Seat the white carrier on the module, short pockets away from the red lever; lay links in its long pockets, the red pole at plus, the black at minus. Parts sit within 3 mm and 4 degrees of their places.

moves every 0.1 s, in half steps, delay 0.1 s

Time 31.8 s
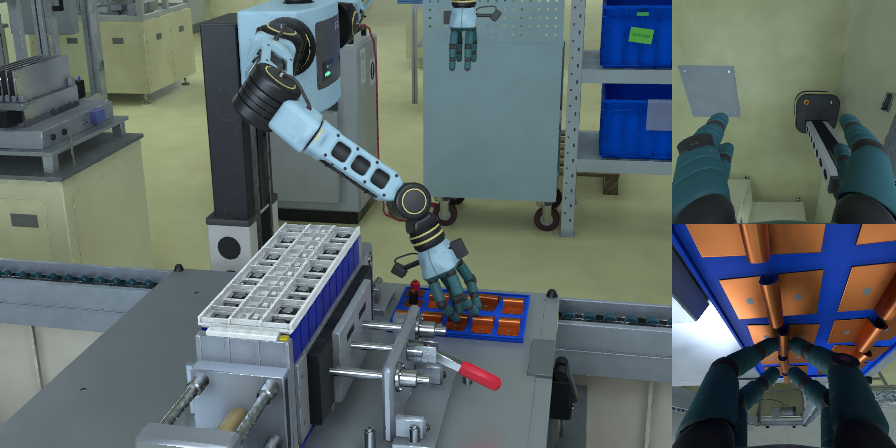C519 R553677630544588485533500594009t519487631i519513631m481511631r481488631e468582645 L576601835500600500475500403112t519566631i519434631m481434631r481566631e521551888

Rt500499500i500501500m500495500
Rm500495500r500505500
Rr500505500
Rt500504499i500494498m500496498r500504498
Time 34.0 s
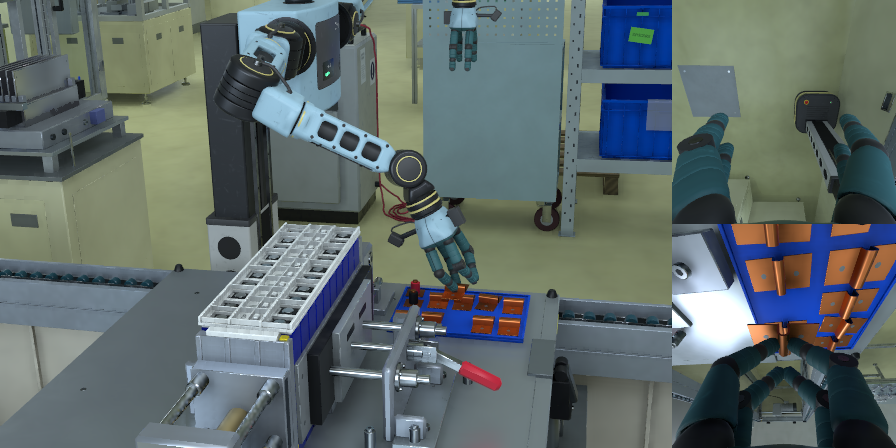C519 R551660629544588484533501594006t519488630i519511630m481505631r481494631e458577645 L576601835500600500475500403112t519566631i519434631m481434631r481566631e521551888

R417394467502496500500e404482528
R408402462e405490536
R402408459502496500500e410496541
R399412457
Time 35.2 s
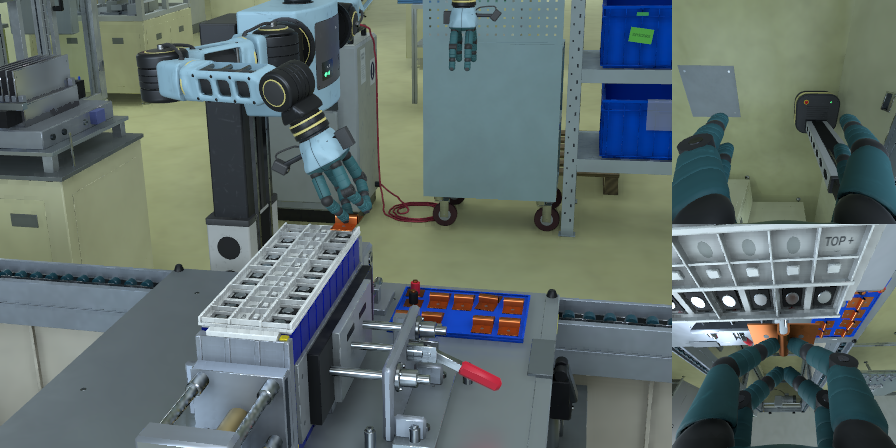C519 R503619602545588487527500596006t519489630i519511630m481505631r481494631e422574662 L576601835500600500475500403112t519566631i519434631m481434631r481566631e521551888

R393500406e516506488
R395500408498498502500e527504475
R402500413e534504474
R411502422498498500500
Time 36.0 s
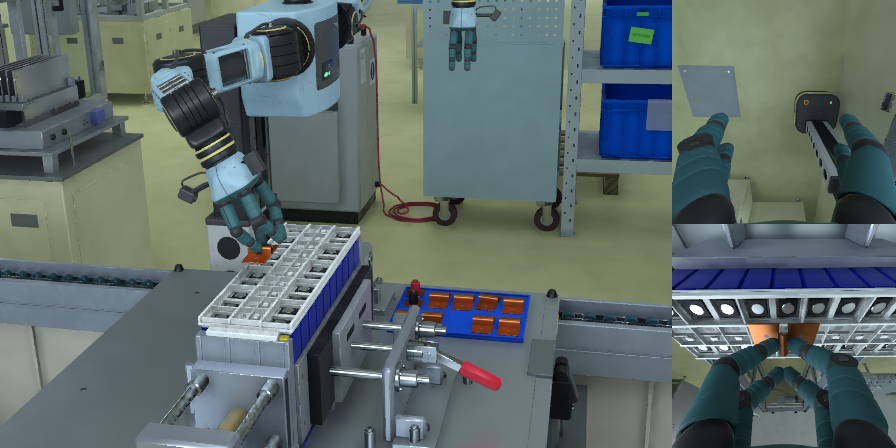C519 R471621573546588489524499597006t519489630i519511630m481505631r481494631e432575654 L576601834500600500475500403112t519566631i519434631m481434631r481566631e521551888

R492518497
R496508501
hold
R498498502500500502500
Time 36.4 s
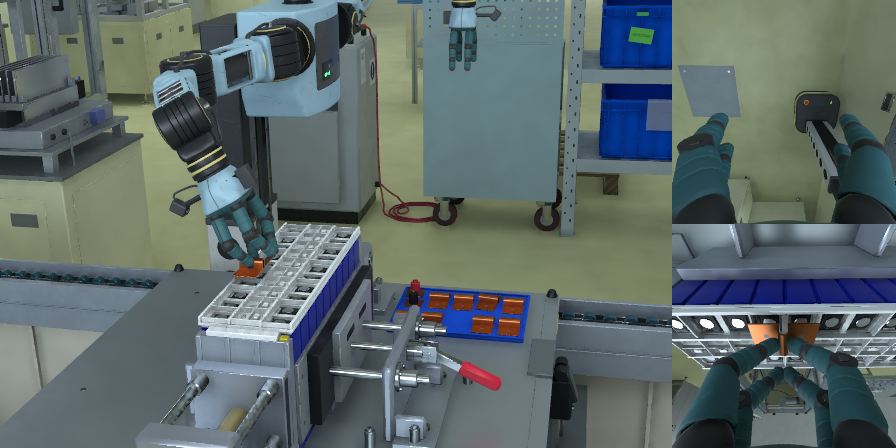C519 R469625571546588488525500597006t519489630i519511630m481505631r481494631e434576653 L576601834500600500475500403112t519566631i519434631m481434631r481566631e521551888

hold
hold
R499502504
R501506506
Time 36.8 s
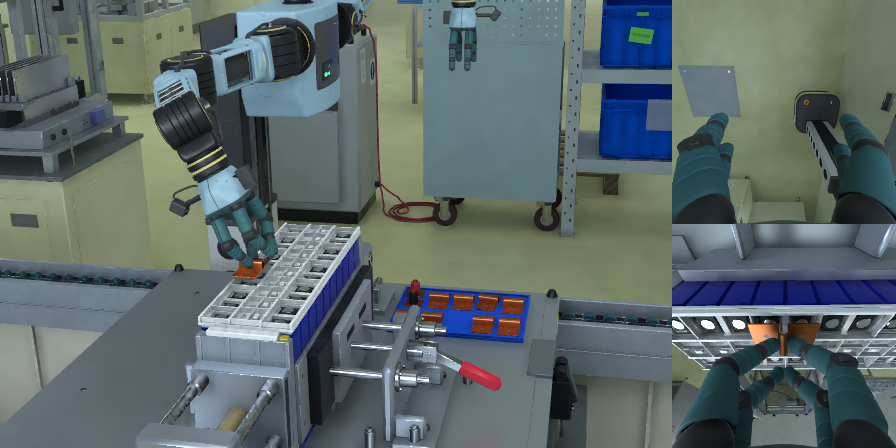C519 R469625570545589488525500597006t519489630i519511630m481505631r481494631e434576653 L576601834500600500475500403112t519566631i519434631m481434631r481566631e521551888

R501512506
R499518504
R499518504
R500514502
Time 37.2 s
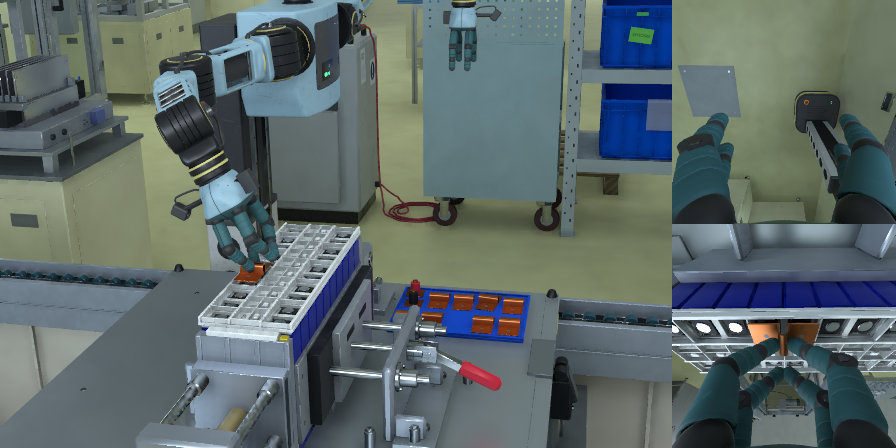C519 R469627571545589488525500597006t519489630i519511630m481505631r481494631e434576653 L576601834500600500475500403112t519566631i519434631m481434631r481566631e521551888

hold
R499502504
hold
hold
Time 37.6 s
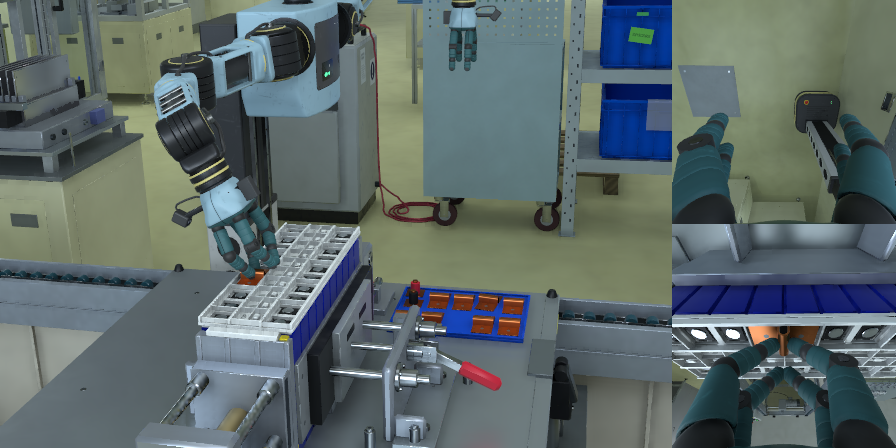C519 R470629571545589488525500597006t519489630i519511630m481505631r481494631e434577653 L576601834500600500475500403112t519566631i519434631m481434631r481566631e521551888

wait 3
Rt500504499i500494498m500493497r500507497
R498496502t500499500i500499500m500501500r500501500
Rt500498500i500502500m500502500r500498500
Rt500496500i500504500m500504500r500496500
Rt500493500i500508500m500511500r500488500
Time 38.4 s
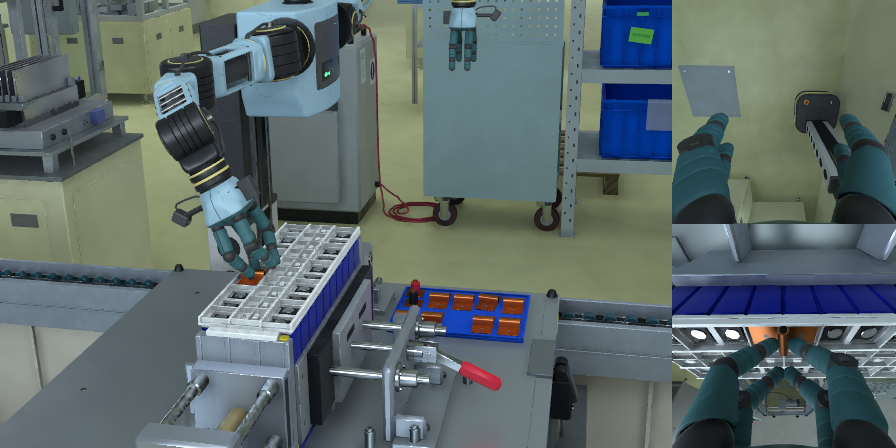C519 R469629571545589488525500597009t519487631i519512631m481507632r481493632e434577653 L576601834500600500475500403112t519566631i519434631m481434631r481566631e521551888

R500496502m500511500
R500492502t500497500i500503500
R501482504
R505462505
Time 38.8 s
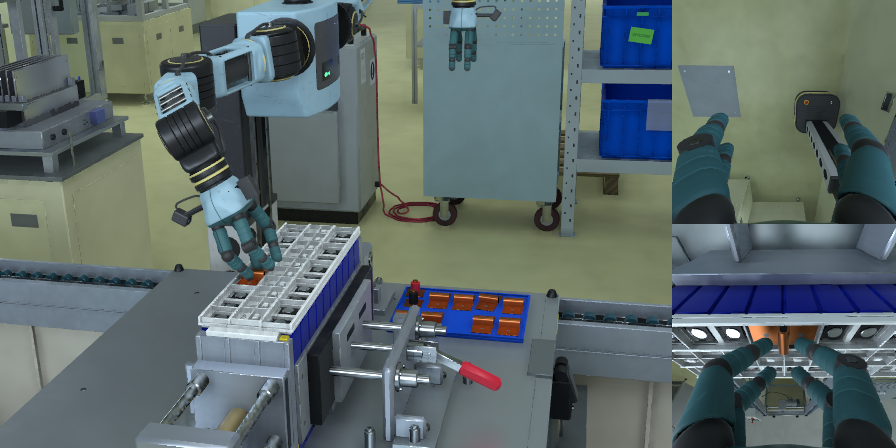C519 R469629571545589488525500597022t519481631i519519631m481517632r481482632e434577653 L576601834500600500475500403112t519566631i519434631m481434631r481566631e521551888

R517444508
R552448519
R591466530e498496504
R618486535e504502497
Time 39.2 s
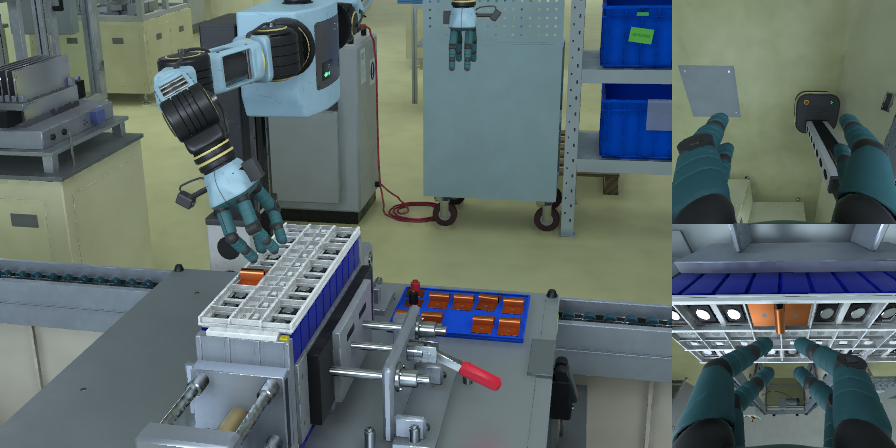C519 R473621572545589488525500597021t519481631i519518631m481519632r481481632e433575654 L576601834500600500475500403112t519566631i519434631m481434631r481566631e521551888

R628496537e513502494
R632502537e524498487
R632506539500500498500e530498484
R628512542
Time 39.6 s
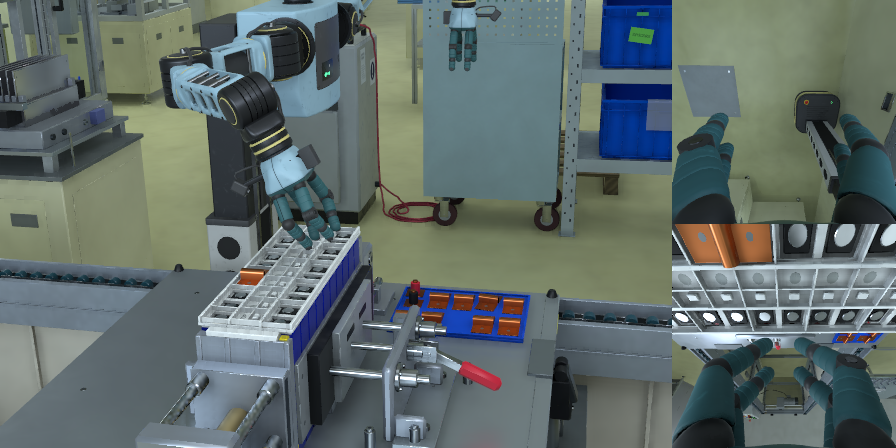C519 R494620578544589488525501597021t519481631i519518631m481519632r481481632e435574653 L576601834500600500475500403112t519566631i519434631m481434631r481566631e521551888

R625518546
R618528551
R614540555
R605552562
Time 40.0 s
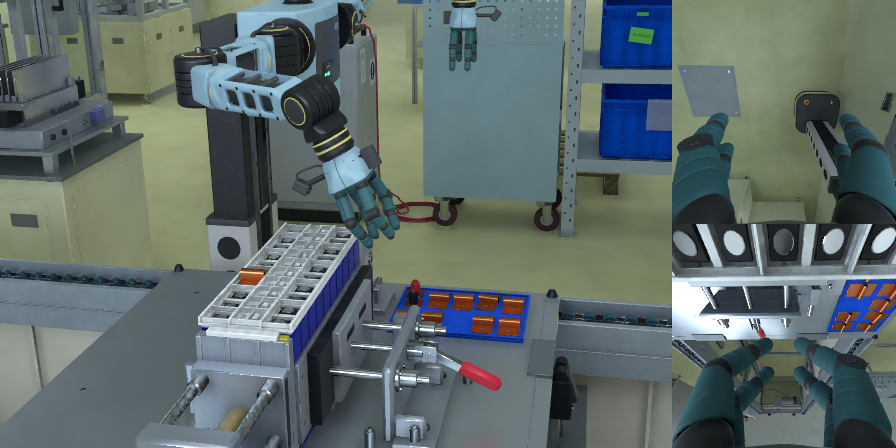C519 R517623585545589488525500597021t519481631i519518631m481519632r481481632e441574650 L576601834500600500475500403112t519566631i519434631m481434631r481566631e521551888

R601562565
R596568567
R594570568
R592570568
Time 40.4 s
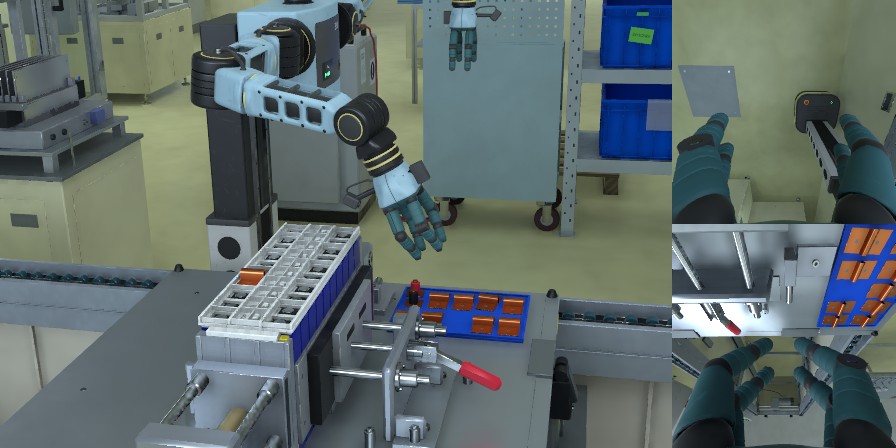C519 R535633596545589488525500597021t519481631i519518631m481519632r481481632e449574647 L576601835500600500475500403112t519566631i519434631m481434631r481566631e521551888

R592570568
R592572566
R592572566
R592572566e591518496
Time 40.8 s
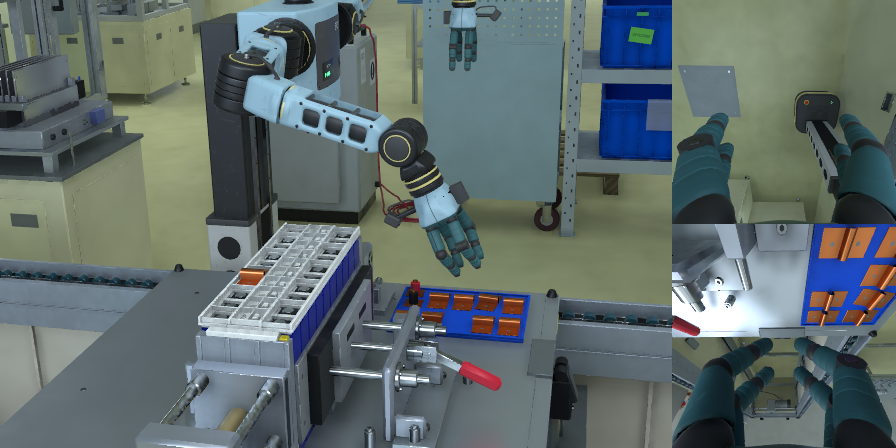C519 R552646608545589488525500597021t519481631i519518631m481519632r481481632e460576645 L576601835500600500475500403112t519566631i519434631m481434631r481566631e521551888

R589570564
R581568559
R570566551
R550566537
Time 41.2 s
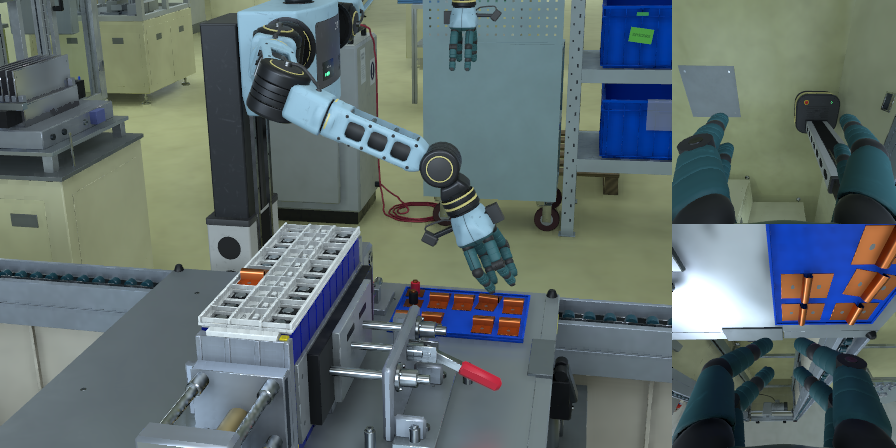C519 R568659619545589489525500597021t519481631i519518631m481519632r481481632e475580645 L576601835500600500475500403112t519566631i519434631m481434631r481566631e521551888

R529562524
R513552512
R503538504
R500522500
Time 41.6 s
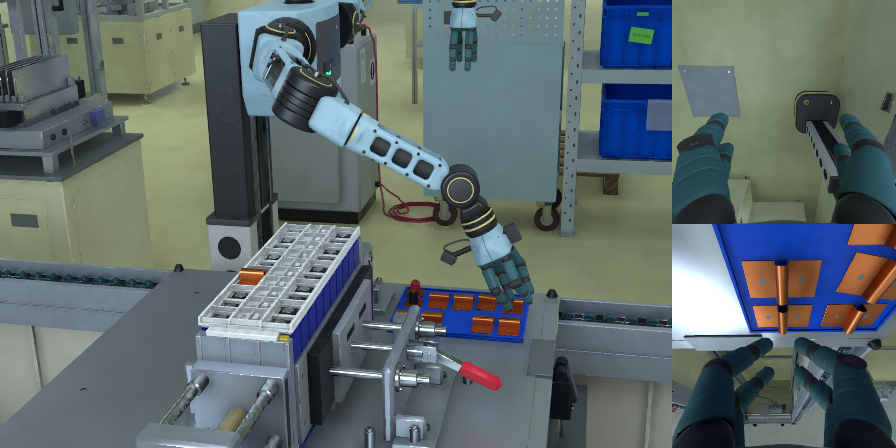C519 R575670624545589489525500597021t519481631i519518631m481519632r481481632e485584647 L576601835500600500475500403112t519566631i519434631m481434631r481566631e521551888

hold
hold
hold
R498502500
R498508500
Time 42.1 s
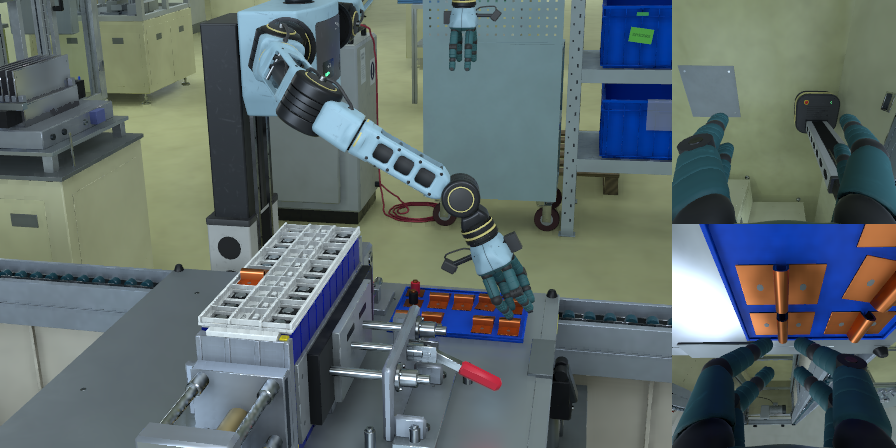C519 R575673624545589488525500597021t519481631i519518631m481519632r481481632e486586648 L576601835500600500475500403112t519566631i519434631m481434631r481566631e521551888

R496514499
R496518499
R498518502
R498516502
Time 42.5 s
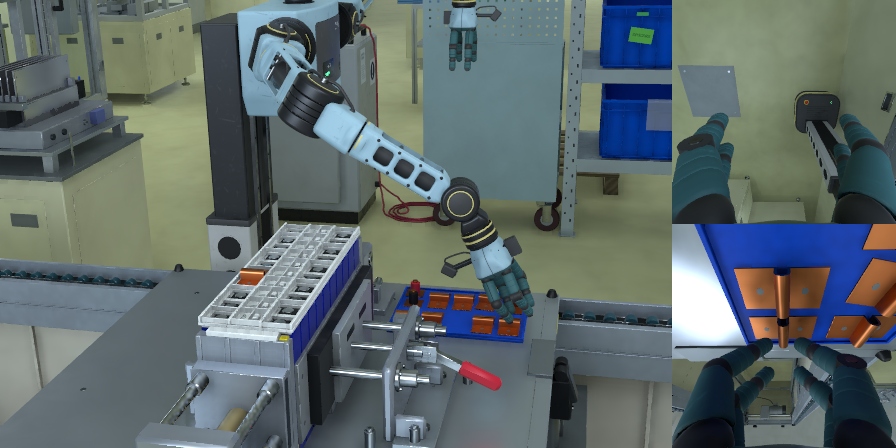C519 R575675624545588488525500597021t519481631i519518631m481519632r481481632e487587648 L576601835500600500475500403112t519566631i519434631m481434631r481566631e521551888

hold
hold
hold
hold
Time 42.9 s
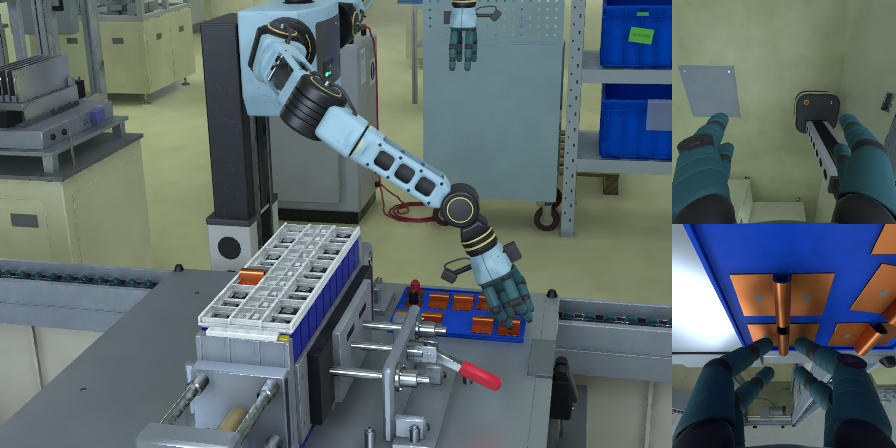C519 R575677624545588488525500597021t519481631i519518631m481519632r481481632e488588649 L576601835500600500475500403112t519566631i519434631m481434631r481566631e521551888

Rt500504500i500495500m500494499r500506499
hold
Rt500504500r500506499
Rt500504500i500495500m500495500r500505500
Rt500504500i500495500m500496500r500504500
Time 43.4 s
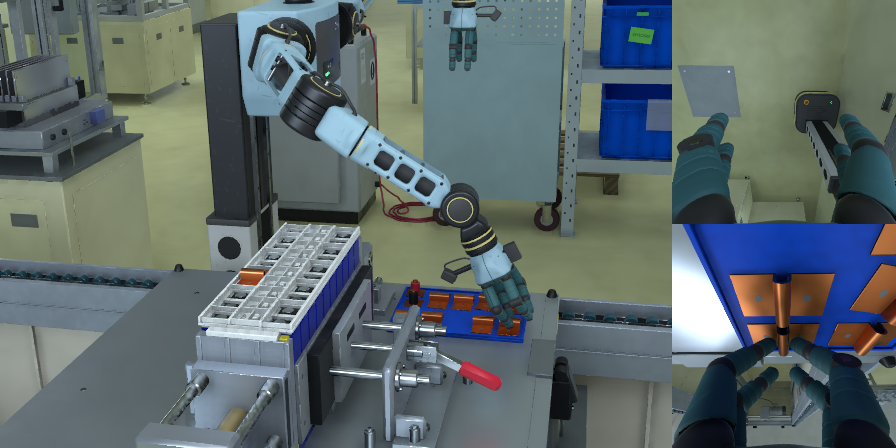C519 R575677624545589488525500597013t519485631i519514631m481513631r481486631e488588649 L576601835500600500475500403112t519566631i519434631m481434631r481566631e521551888

Rt500504500m500496500r500504500
Rt500499500i500501500m500495500r500505500
Rt500499500i500501500
Rm500496500r500504500
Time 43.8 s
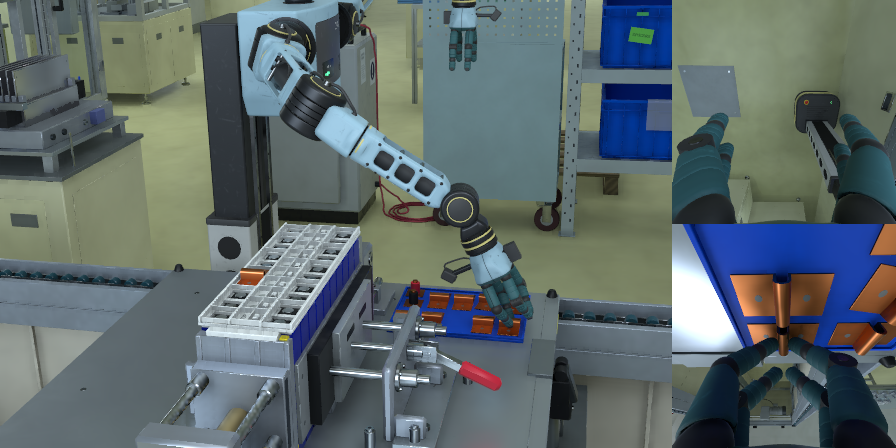C519 R575677624545588488525500597010t519487631i519513631m481508631r481491631e488588649 L576601835500600500475500403112t519566631i519434631m481434631r481566631e521551888

Rt500502499i500496498m500499499r500501499
Rt500506498i500491497m500494497r500506497
Rt500509497i500486495m500489495r500511495
Rt500509497i500486495m500489495r500512495
Rr500511495
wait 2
R498496502
R498490502
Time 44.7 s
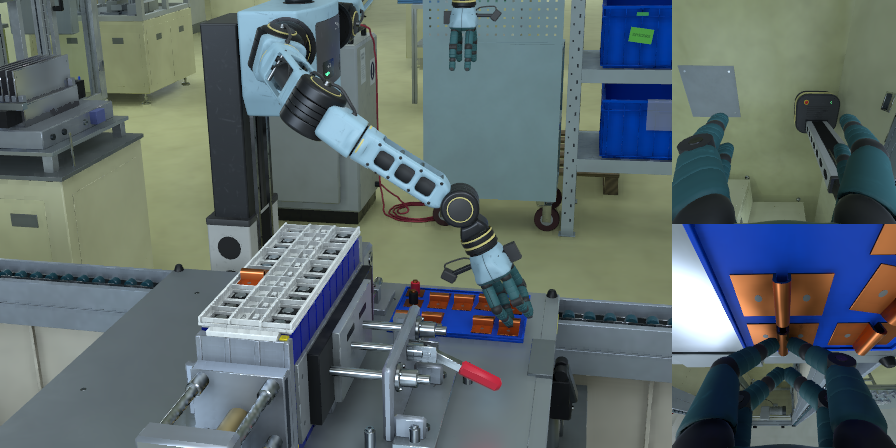C519 R575677624545589488525500597006t519488631i519510631m481506630r481494630e488588649 L576601835500600500475500403112t519566631i519434631m481434631r481566631e521551888

R498482500
R498472500
R494452497
R485432494
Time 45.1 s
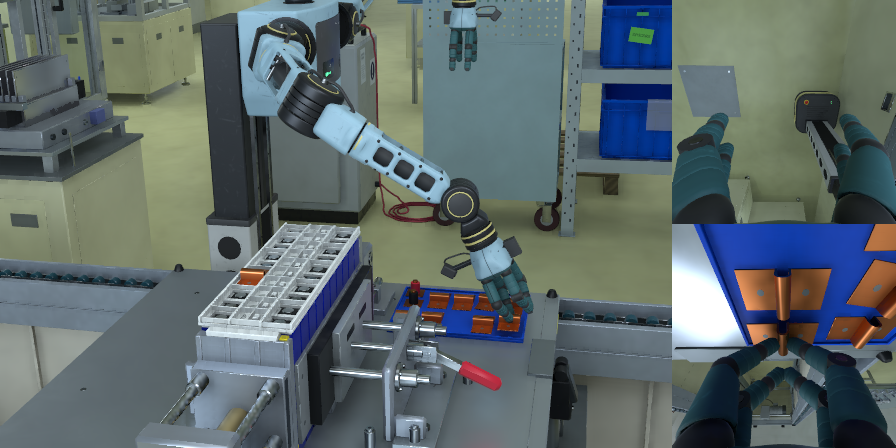C519 R575674624545588488525500597006t519488631i519510631m481506630r481494630e487587648 L576601835500600500475500403112t519566631i519434631m481434631r481566631e521551888

R460418483
R433412469
R413414459
R401418453
